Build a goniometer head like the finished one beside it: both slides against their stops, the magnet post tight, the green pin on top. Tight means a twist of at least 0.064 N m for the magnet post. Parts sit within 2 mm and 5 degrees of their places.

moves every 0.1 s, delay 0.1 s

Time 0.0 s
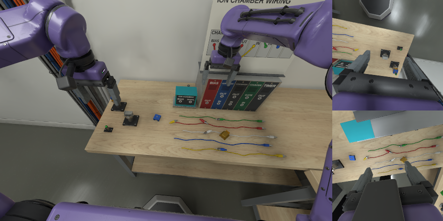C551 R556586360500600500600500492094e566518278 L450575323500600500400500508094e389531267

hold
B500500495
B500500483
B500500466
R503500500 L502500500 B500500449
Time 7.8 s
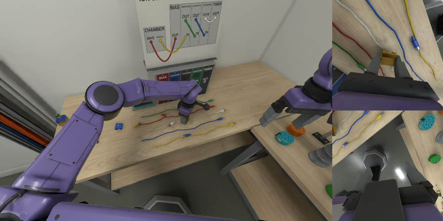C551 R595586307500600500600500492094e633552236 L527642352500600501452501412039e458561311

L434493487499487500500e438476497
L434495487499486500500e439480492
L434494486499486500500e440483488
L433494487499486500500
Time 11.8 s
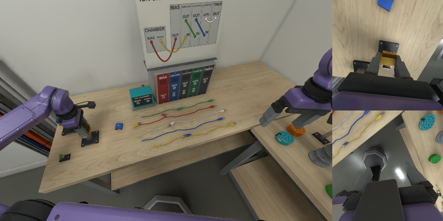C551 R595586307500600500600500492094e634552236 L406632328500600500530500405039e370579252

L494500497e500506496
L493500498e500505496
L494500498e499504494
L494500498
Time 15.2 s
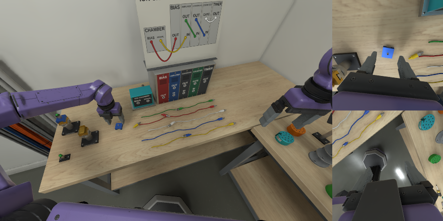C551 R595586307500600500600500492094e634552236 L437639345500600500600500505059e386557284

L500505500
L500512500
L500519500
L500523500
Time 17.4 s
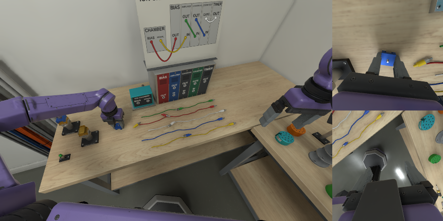C551 R595586307500600500600500492094e634552236 L437650345500600500600500505035e387560287

L495465494500498500500
L490453487500496500500
L484446479500494500500
L478446471499493501500
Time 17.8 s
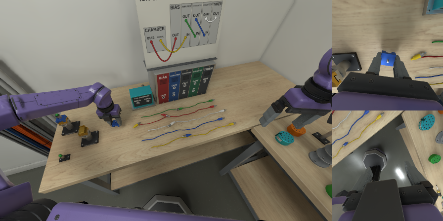C551 R595586307500600500600500492094e634552236 L435639343501600501600499507035e384557281

L471454463499491501500
L465466457499491501500
L461484451499491500500
L460501450498491500500
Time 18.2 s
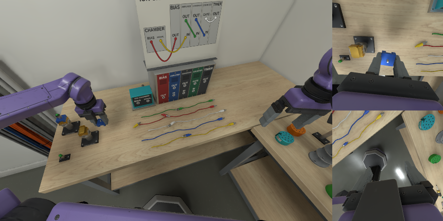C551 R595586307500600500600500492094e634552236 L424620329500600502598499518035e371567258

L462516454498491500500e495577446
L465523465498492501500e503558453
L472521483498494502500e504530471
L482514501
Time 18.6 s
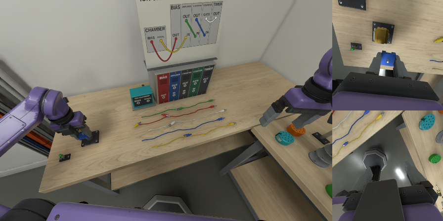C551 R595586307500600500600500492094e634552236 L411625314501600501596498528035e371590241

L491508508
hold
hold
hold
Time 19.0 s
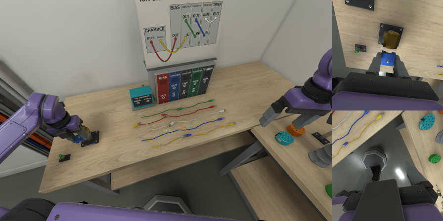C551 R595586307500600500600500492094e634552236 L407628316500600499595500530035e371590241

hold
hold
L500500502
L499499505
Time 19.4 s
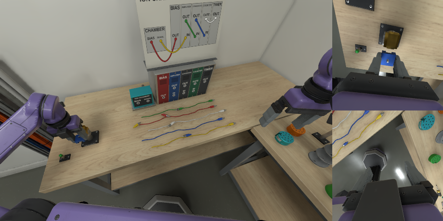C551 R595586307500600500600500492094e634552236 L407628316500600500595500530035e371590242

L499499506
L498499507
L498500506501501500500
L498500507
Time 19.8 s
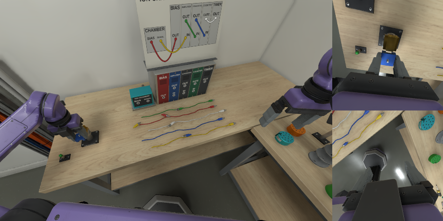C551 R595586307500600500600500492094e634552236 L407628318500600500595500530035e371589243

L498501506
L498500507
L498500506
L498499506
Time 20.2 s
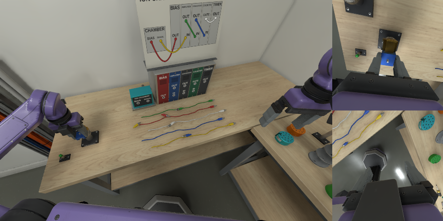C551 R595586307500600500600500492094e634552236 L406628320500600500596500529035e371587245

L497499506
L497499507
L497500507
L497500507500499500500
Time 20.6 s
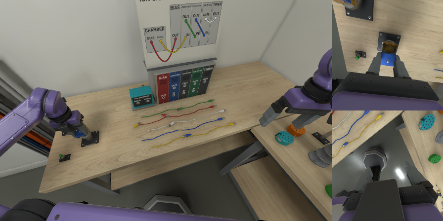C551 R595586307500600500600500492094e634552236 L405628322500600500596500529035e370585246

L497499506
L498499506
L498499507
L497499507
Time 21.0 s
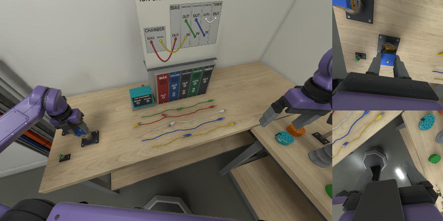C551 R595586307500600500600500492094e634552236 L404628325500600500595500530035e370582249

L497500506
L498500505
hold
L500500500
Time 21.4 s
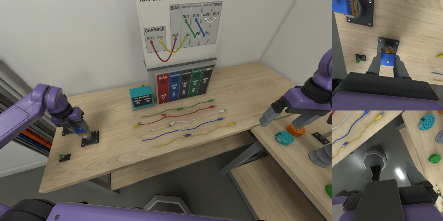C551 R595586307500600500600500492094e634552236 L404629327500600500595500530035e370580250

hold
hold
hold
hold
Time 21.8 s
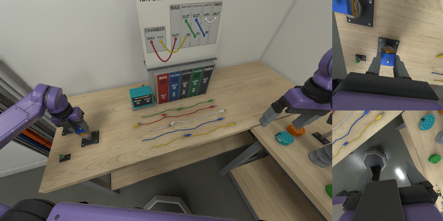C551 R595586307500600500600500492094e634552236 L404629327500600500595500530035e370581250

hold
L500499500500500500514
hold
hold
hold
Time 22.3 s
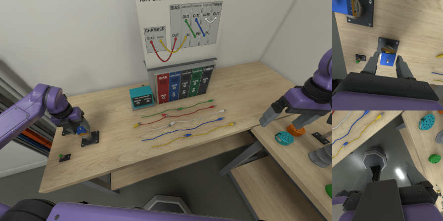C551 R595586307500600500600500492094e634552236 L404628327500600500595500530049e370581250

L500497500
L500490500
L498480503501503500500
L496470509504509501500
L491469520510518502500
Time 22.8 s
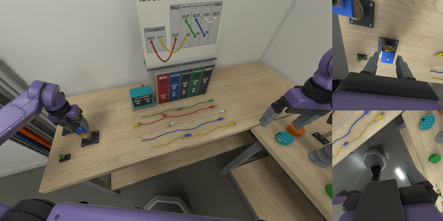C551 R595586307500600500600500492094e634552236 L403624327500600501596500528049e370580250

L485479536518531502500
L480490548523541500500
L479496554526546497500e500508495
L481497552526545494500e500505497
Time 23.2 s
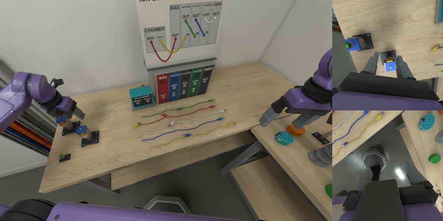C551 R595586307500600500600500492094e634552236 L398616340504597522599499488049e370580250

L485497545523540492500e500498501
L489497535518532492500
L492497525513523493500
L495498517509515495500
